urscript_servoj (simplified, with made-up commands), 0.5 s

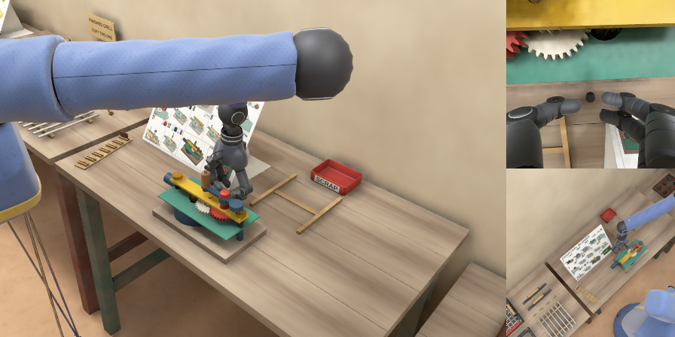R joints 98 40 -120 116 -63 -5 70, 648 -195 36, 0 4 -100, -5 100 4, 29, tips 0 -26 158, 15 25 160, -15 25 160. Torso joints 754. Base. Camera -59 -1086 889, 55 62 -56, 76 -65 4
servoj([1.7097, 0.6931, -2.1019, 2.0229, -1.0910, -0.0811, 1.2297])
rq_move(206)
set_thumb([0.000, -0.026, 0.158])
set_index([0.015, 0.025, 0.160])
set_middle([-0.015, 0.025, 0.160])
set_torso([0.754])
set_base([0.000, 0.000, 0.0000])

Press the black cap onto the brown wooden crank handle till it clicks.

servoj([1.6889, 0.6906, -2.1052, 2.0110, -1.0802, -0.0981, 1.2191])
rq_move(212)
set_thumb([0.000, -0.024, 0.157])
set_index([0.015, 0.024, 0.160])
set_middle([-0.015, 0.024, 0.160])
set_base([0.000, 0.000, 0.0004])
